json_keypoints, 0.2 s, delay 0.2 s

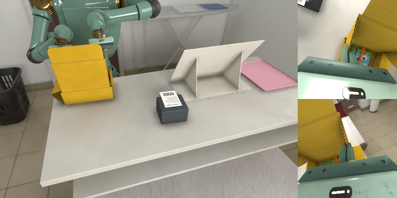R 576 -120 954, 86 -7 -50, -10 -100 -2, 2. L 579 91 961, 53 7 -84, 13 -99 0, 2. Base. Camera 1430 157 1400, -77 13 -62, 17 99 -1
{"right": {"points": [472.6, -111.1, 1013.6, 577.2, -109.2, 953.9, 575.1, -130.9, 953.5]}, "left": {"points": [514.5, 82.6, 1061.8, 580.2, 80.2, 960.7, 577.3, 102.4, 960.8]}, "base": [0.0, 0.0, 0.000]}

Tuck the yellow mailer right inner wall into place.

{"right": {"points": [487.7, -110.9, 1028.3, 586.3, -110.4, 959.2, 584.2, -130.3, 959.0]}, "left": {"points": [532.9, 82.7, 1072.3, 589.4, 79.9, 966.1, 586.8, 99.7, 966.0]}}
